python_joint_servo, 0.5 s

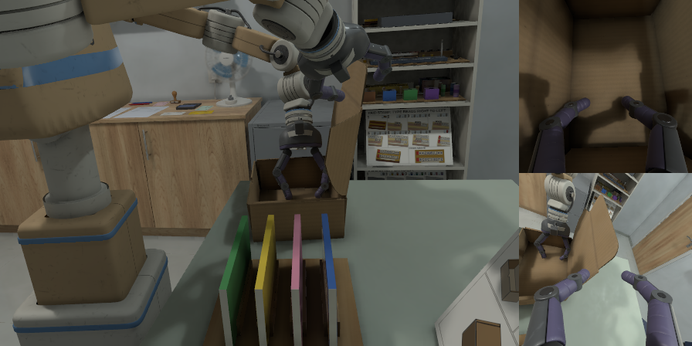R joints 75 47 -70 91 -41 9 132, 542 -142 1069, 42 75 -50, 88 -20 44, 47, tips 0 -32 146, 0 32 147. L joints 71 9 -91 50 -55 11 128, 465 52 819, 0 -48 -87, -100 1 0, 47, tips 0 32 146, 0 -31 147. Torso joints 539. Base. Camera 420 -797 1169, -5 94 -33, 100 3 -7
right.servo_j([1.313, 0.817, -1.228, 1.592, -0.723, 0.162, 2.297])
right.gripper.move(0.047)
right.move_thumb(0.000, -0.032, 0.146)
right.move_index(0.000, 0.032, 0.147)
left.servo_j([1.237, 0.159, -1.597, 0.867, -0.968, 0.191, 2.239])
left.gripper.move(0.047)
left.move_thumb(0.000, 0.032, 0.146)
left.move_index(0.000, -0.031, 0.147)
torso.move(0.539)
base.move(0.000, 0.000, 0.000)

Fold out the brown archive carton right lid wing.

right.servo_j([1.326, 0.647, -1.273, 1.566, -0.680, 0.014, 2.148])
right.gripper.move(0.048)
right.move_index(0.000, 0.033, 0.146)
left.servo_j([1.221, 0.148, -1.606, 0.847, -0.949, 0.185, 2.230])
left.gripper.move(0.056)
left.move_thumb(0.000, 0.031, 0.146)
left.move_index(0.000, -0.042, 0.149)
